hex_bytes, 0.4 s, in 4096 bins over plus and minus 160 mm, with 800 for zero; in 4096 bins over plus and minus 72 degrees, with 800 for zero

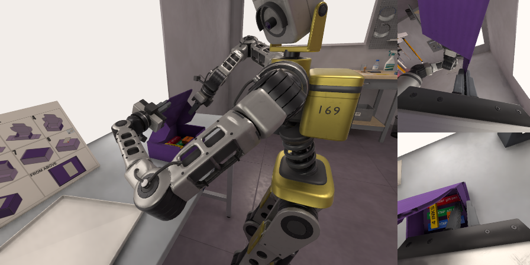R -41 284 909, -57 78 27, 46 3 89, 14. L -128 195 725, 52 -18 84, -76 -54 36, 2. Base. Camera 438, -1 40 92, 100 3 0

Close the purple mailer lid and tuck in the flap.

81F89065A8097E97B5D73800800800800800800FFF800800800
